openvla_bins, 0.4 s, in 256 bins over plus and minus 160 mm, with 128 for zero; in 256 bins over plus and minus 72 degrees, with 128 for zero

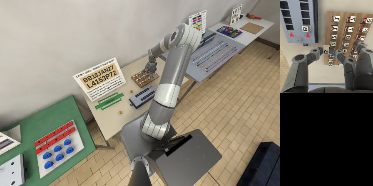R 109 -182 1001, -1 51 86, -60 -69 41, 15, tips 0 -21 175, 30 95 176, 0 17 177, -30 95 176. Base. Camera 872, 0 -53 -85

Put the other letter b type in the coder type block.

115 186 95 128 128 128 1 128 128 128 128 128 128 128 128 128 128 128 128 128 128 128
